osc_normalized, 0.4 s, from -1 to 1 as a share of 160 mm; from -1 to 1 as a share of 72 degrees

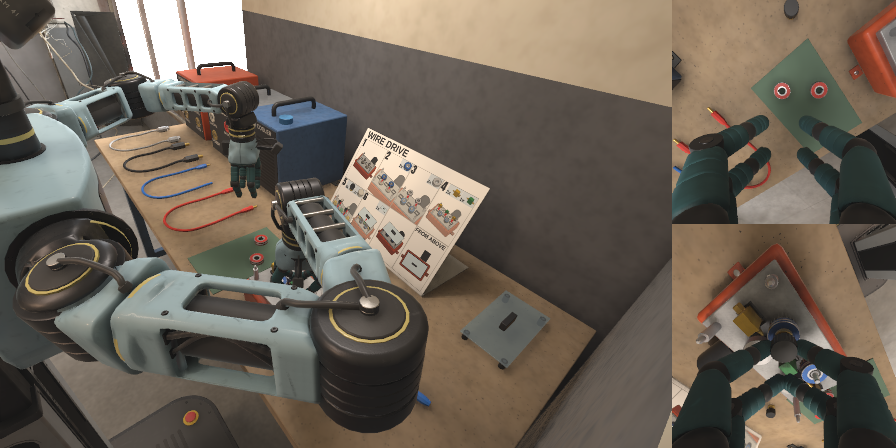R 375 -156 945, 6 12 -99, -81 59 2, 18, tips 18 -17 131, 19 17 130, -19 5 126, -19 -5 126. L 439 151 1001, 0 0 -100, -64 -77 0, 28, tips 19 22 131, 19 -22 131, -19 -21 131, -19 22 131. Base. Camera 92 -562 1456, 55 60 -58, 76 -65 6

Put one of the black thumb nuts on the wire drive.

[0.023, -0.025, 0.001, -0.002, -0.001, -0.215, 0.94, 0.000, 0.000, 0.000, 0.000, 0.000, 0.000, 0.000, 0.000, 0.000, 0.000, 0.000, 0.000, 0.000, 0.000, 0.000, 0.000, 0.000, 0.000, 0.50, 0.000, 0.000, 0.000, 0.000, 0.000, 0.000, 0.000, 0.000, 0.000, 0.000, 0.000, 0.000, 0.000, 0.000, 0.000]
